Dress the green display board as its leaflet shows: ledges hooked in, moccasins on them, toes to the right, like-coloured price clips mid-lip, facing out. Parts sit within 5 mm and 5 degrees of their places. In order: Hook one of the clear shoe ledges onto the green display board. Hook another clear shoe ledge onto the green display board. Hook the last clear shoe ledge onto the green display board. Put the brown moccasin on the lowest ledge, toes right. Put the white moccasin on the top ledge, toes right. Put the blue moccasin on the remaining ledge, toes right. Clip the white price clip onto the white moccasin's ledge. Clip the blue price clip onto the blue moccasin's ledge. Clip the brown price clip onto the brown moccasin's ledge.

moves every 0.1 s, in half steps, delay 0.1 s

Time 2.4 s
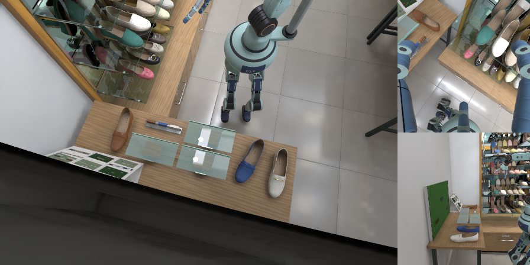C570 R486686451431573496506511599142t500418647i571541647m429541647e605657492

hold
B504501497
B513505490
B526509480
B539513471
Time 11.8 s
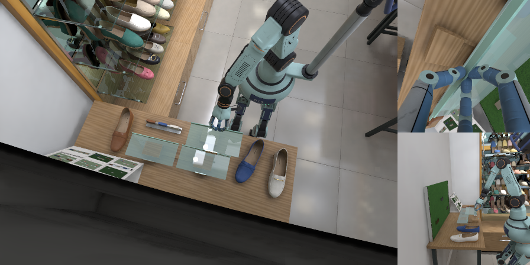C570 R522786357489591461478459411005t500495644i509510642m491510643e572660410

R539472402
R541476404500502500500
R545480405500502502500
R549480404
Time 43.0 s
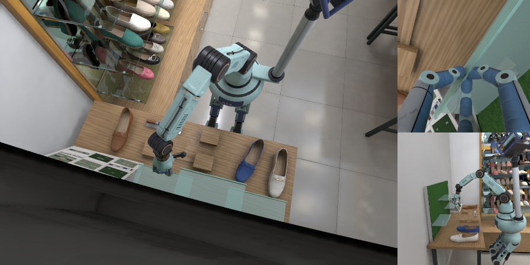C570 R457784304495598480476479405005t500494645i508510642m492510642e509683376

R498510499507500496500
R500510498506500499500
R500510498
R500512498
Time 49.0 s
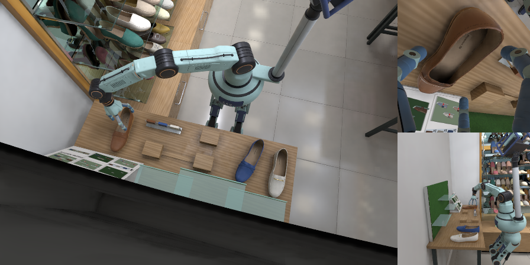C570 R391810380520596481596477485118t500433647i558534647m442534647e460724409

R503542497502500501500
R504534499502500500500
R503526497
R501514498
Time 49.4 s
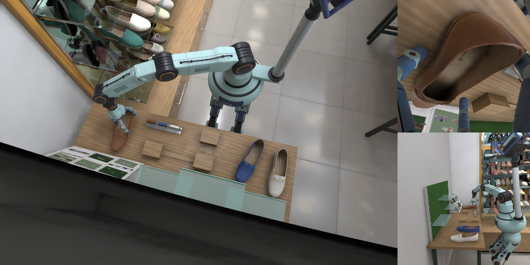C570 R392819380519596482596478484118t500433647i558534647m442534647e460728407

hold
hold
Rt500512500i490495500m508495500
Rt500524501i480489501m520488501
Rt500523500i480489501m520488501
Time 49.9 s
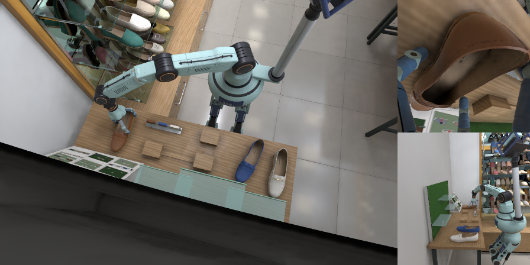C570 R392820379519596482596478484108t500439647i554531647m445532647e459729407

Rt500515499i481489499m517490499
Rt500521497i482486498m517489497
Rt500527497m517486497
Rt500530495m516484496
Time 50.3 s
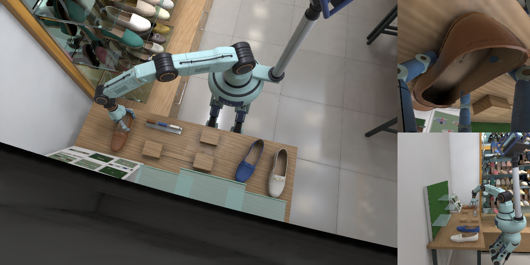C570 R392820379519597482596478484082t500448647i539527647m461527647e459729407

Rt500532494m513480496
Rt500532493m511476495
hold
hold
R502482500
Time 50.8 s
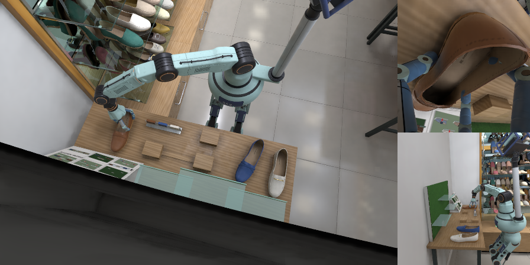C570 R392820379519597482596478484080t500449648i538528647m462527647e460729407

R508460498
R523438493500502500500
R544428487
R567428480500504500500
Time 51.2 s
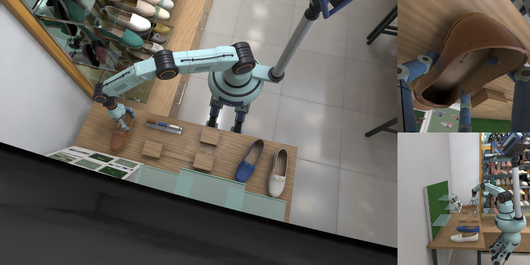C570 R394813379519597482596478483080t500449648i537529647m461526647e462721406

R583436476
R592446474500504498500
R598452471500506498500
R600456470500506500500
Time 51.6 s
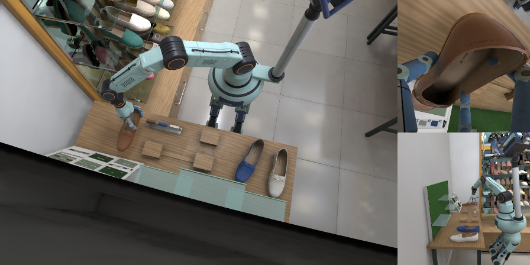C570 R411799374518597482596478481080t500449648i537529647m461526647e474698403

R602460472500508500500
R602464472500508498500
R602466470500508498500
R602468470500510498500
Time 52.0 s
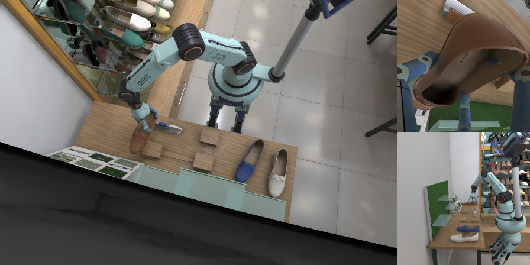C570 R433791367517597481594479475080t500449648i536529647m461526647e490681401

R604470471500512498500
R604472471500514498500
R604472469500514498500
R602474470500514500500
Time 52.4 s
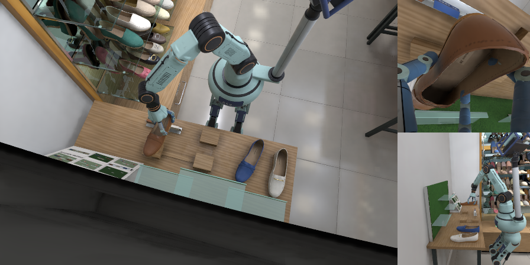C570 R455785361515597479592478466080t500449648i536529647m461526647e507669401

R604474469500516500500
R606474469498518499500
R606476469498520499500
R603478467500520498500
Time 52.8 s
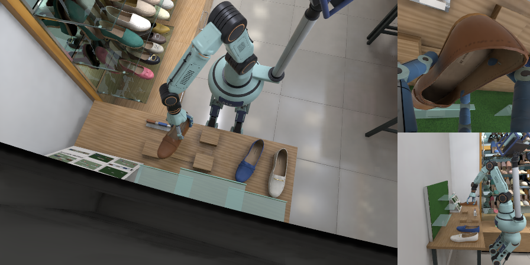C570 R478779354512597478587479455080t500449648i536529647m461526647e524661404

R605476465500520498500
R602476463498522500500
R602478461498524500500
R601478460500524498500
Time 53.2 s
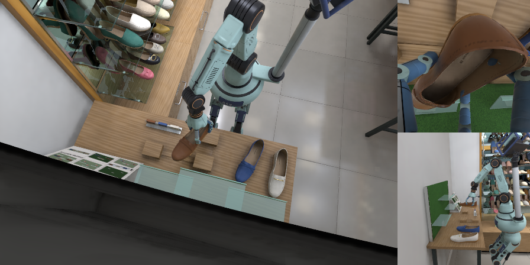C570 R500775346508597476579479442079t500449648i536529647m461526647e537657411

R599480456500524498500
R594480455498526499500
R590482454498526499500
R587482453500524498500
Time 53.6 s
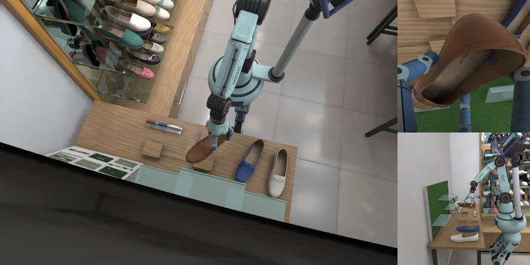C570 R521771337503597475566479428079t500449648i535529647m461526647e543655416

R586484447500524500500
R585484441498526500500
R587486434498530500500
R584488429500530500500
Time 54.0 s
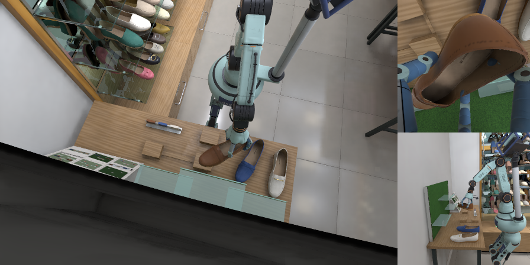C570 R540767326497597474551479417079t500449648i535529647m461525647e545656412

R579490424500530498500
R570492415498530499500
R563494409498530500500
R551498402500532500500
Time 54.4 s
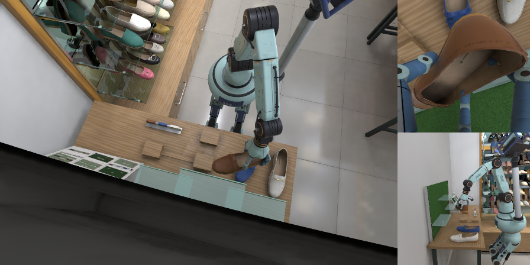C570 R556765309492597476531479407079t500449648i535529647m461525647e549660398

R539502394500530500500
R530506392498528500500
R526510393498528500500
R524512392499528502500
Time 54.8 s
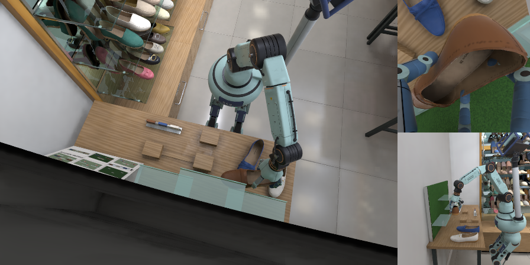C570 R565765287486597479509480402079t500449648i535529647m461525647e556671378

R524516392499526502500
R522522400498524500500
R515528416496520501500
R508534438496514501500
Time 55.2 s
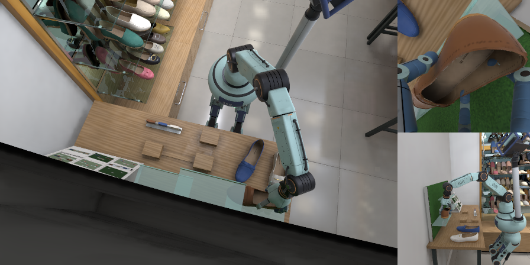C570 R570769264482597483489481403079t500449648i535529647m461525647e562692358

R503534460498508500500
R500520482
hold
hold
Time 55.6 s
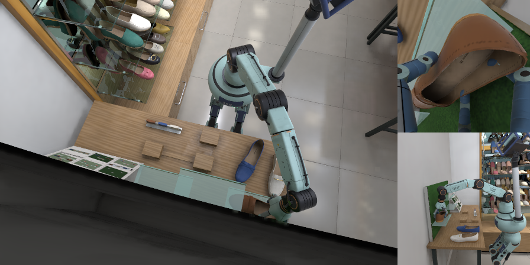C570 R571776255480597484481480404079t500449648i535529647m461525647e565707350

hold
R499508496501498504500
R499518494
R501522496501496504500
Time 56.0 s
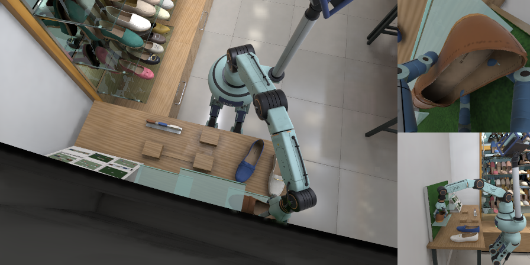C570 R571776255479596483482479404079t500449648i535529647m461525647e565707349

R501518498
R500514500500498502500
R500510500
R500506500500500502500
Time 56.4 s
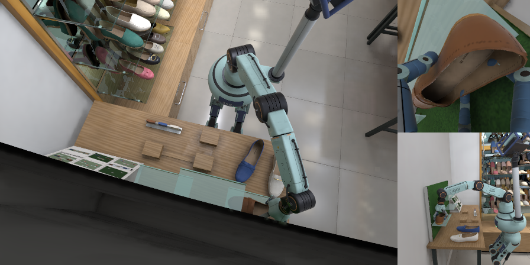C570 R571781254478596483485480403079t500449648i535529647m461525647e565710348

hold
hold
Rt500480499i518510500m484509500
Rt500474496i520511499m480511499
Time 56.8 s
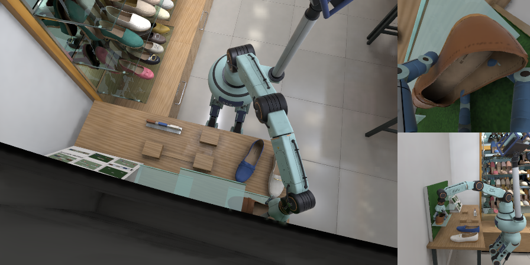C570 R571781254478596483485480403079t500449647i534529647m461525647e566710348

Rt500471494i520511498m480511498
Rt500485496i512505498m487508497
R500500500t500504501i502497500m500499500
Rt500510504i497494501m506496501
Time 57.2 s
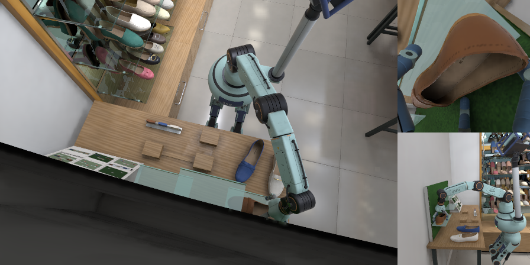C570 R571782254478596483485480403123t500427644i554540646m442536646e566711348

Rt500517505i495494501m510493501
Rt500509502i497495500m506495500
Rt500502499i499496500m502497500
Rt500496498
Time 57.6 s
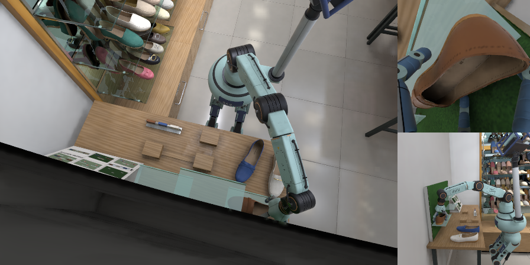C570 R571782254477596483485480403104t500440649i551533647m449530647e566711348

Rm499500500
Ri500499500
R500496500
R501474498
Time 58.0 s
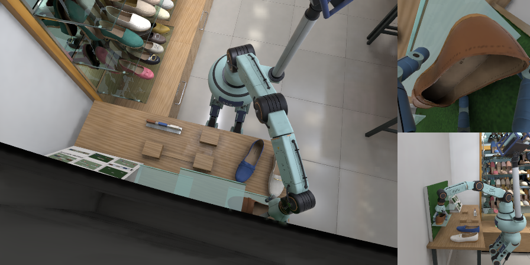C570 R571782254477596483485480403106t500437647i552531647m449530646e566711348

R504448499
R506424509500498500500
R507410521502496500500
R506410550501492498500
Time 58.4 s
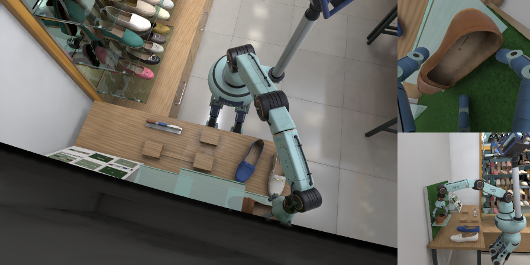C570 R572769255478596483486480403106t500437647i552530647m449530646e566708349

R504420577503486497500
R505432600503480495500
R511452606503474493500
R521484608500468490500
